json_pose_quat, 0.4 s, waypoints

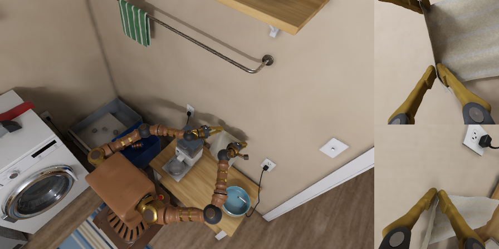R 650 -396 889, 90 -18 -41, -41 0 -91, 2. L 648 -224 889, 83 -56 0, 0 0 -100, 2. Camera -89 -499 1998, 46 34 -82, 65 -76 5
{"right": {"position": [0.650, -0.396, 0.889], "rotation": [0.329, -0.557, 0.626, -0.434], "gripper": 0.002}, "left": {"position": [0.648, -0.224, 0.889], "rotation": [0.334, -0.331, 0.623, -0.625], "gripper": 0.002}}

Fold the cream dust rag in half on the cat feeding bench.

{"right": {"position": [0.648, -0.396, 0.865], "rotation": [0.315, -0.567, 0.633, -0.423], "gripper": 0.000}, "left": {"position": [0.647, -0.224, 0.865], "rotation": [0.310, -0.354, 0.638, -0.610], "gripper": 0.000}}
